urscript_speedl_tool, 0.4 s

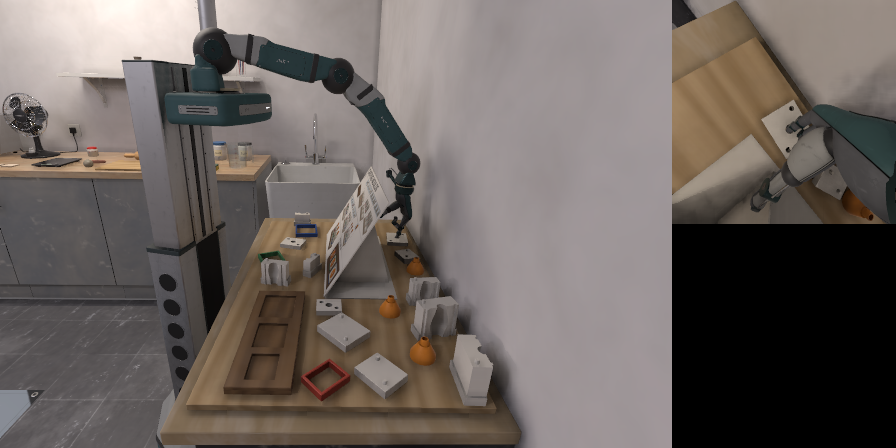R 191 458 1171, -65 75 -12, 73 66 14, 72, tips 15 -12 123, 15 106 124, 6 44 74. Base. Camera 528, 1 36 93, 100 -2 0

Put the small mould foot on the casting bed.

speedl(in_tool([0.000, 0.002, 0.003, 0.00, 0.01, 0.02]), a=5)
rq_move(64)
set_thumb([0.000, 0.000, 0.000])
set_index([0.000, 0.000, 0.000])
set_middle([0.000, 0.000, 0.000])
set_base([0.000, 0.000, 0.000])
